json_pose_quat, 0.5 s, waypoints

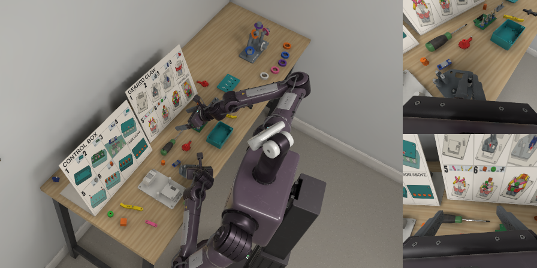R 460 -389 150, 71 -3 -71, -4 -100 0, 110. L 319 -212 80, 32 -65 -69, -90 -44 0, 8. Base. Camera 130 810 1674, 12 -60 -79, -93 -35 13
{"right": {"position": [0.460, -0.389, 0.150], "rotation": [0.006, 0.923, -0.021, 0.383], "gripper": 0.110}, "left": {"position": [0.319, -0.212, 0.080], "rotation": [0.210, 0.780, -0.485, 0.334], "gripper": 0.008}, "base": [0.000, 0.000, 0.000]}

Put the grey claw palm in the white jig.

{"right": {"position": [0.460, -0.389, 0.149], "rotation": [0.006, 0.924, -0.021, 0.383]}, "left": {"position": [0.344, -0.129, 0.088], "rotation": [0.282, 0.651, -0.647, 0.279], "gripper": 0.000}}
